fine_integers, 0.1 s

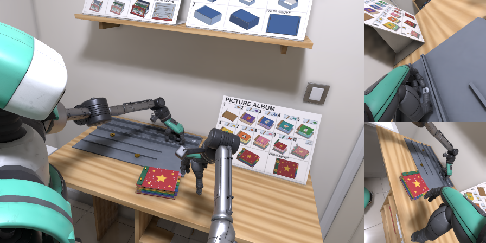R 481 19 168, -1 -2 -100, 6 100 -2, 86, tips 15 -4 124, 24 97 126, 6 97 125, -10 41 66, -21 39 60. L 633 453 2, 0 1 -100, -78 63 1, 5, tips 18 -32 106, 18 -60 107, 6 -44 74, -10 -40 66, -21 -39 59. Base. Camera 147 -502 679, 42 78 -45, 89 -44 8
48135,1906,16759,-899,-31324,265,8582,1550,-361,12435,2373,9694,12553,609,9749,12534,-974,4073,6576,-2141,3889,5956,63264,45338,189,-13483,28355,240,505,1809,-3157,10600,1840,-5972,10745,621,-4352,7363,-967,-4012,6587,-2114,-3884,5894,0,0,0

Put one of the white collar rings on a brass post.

48141,1924,16763,-899,-31325,270,8550,1555,-354,12438,2370,9707,12551,604,9763,12534,-975,4076,6591,-2091,3920,5966,63178,45442,447,-13491,28372,279,0,1781,-3508,10432,1924,-5568,10562,619,-4351,7128,-969,-4011,6352,-2112,-3942,5699,5,-5,-5
